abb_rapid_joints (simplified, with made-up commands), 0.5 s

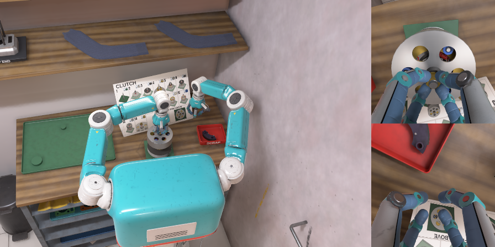R joints 105 47 -118 69 125 -66 -41, 576 -269 127, 0 1 -100, 34 94 1, 24, tips 0 -19 123, 19 0 123, 0 19 123, -19 0 123. L joints 95 15 -67 76 -89 96 -152, 436 -50 185, -1 0 -100, -61 79 1, 12, tips 0 13 123, 13 0 123, 0 -13 123, -13 0 123. Torso joints 417. Base. Camera -672 176 1555, 63 -20 -75, -21 -97 9
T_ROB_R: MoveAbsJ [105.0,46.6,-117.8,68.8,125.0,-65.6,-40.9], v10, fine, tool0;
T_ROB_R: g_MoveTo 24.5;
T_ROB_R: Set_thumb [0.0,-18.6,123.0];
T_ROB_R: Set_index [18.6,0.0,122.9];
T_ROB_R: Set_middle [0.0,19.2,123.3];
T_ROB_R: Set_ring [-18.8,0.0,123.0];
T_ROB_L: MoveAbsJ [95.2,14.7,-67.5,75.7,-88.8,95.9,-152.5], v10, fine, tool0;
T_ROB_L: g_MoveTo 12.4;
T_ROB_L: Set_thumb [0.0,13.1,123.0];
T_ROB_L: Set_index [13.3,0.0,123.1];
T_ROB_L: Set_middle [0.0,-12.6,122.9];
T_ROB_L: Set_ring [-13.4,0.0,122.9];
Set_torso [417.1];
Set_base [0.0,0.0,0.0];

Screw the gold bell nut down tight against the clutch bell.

T_ROB_R: g_MoveTo 24.6;
T_ROB_R: Set_thumb [0.0,-18.5,122.9];
T_ROB_R: Set_index [17.9,0.0,122.9];
T_ROB_R: Set_middle [0.0,18.9,123.2];
T_ROB_R: Set_ring [-18.7,0.0,123.0];
T_ROB_L: MoveAbsJ [95.5,14.9,-68.0,76.0,-88.4,95.5,-116.9], v10, fine, tool0;
T_ROB_L: g_MoveTo 26.5;
T_ROB_L: Set_thumb [0.0,20.9,123.4];
T_ROB_L: Set_index [20.2,0.0,123.3];
T_ROB_L: Set_middle [0.0,-21.0,123.2];
T_ROB_L: Set_ring [-19.1,0.0,122.3];
Set_base [-0.1,0.0,0.0];
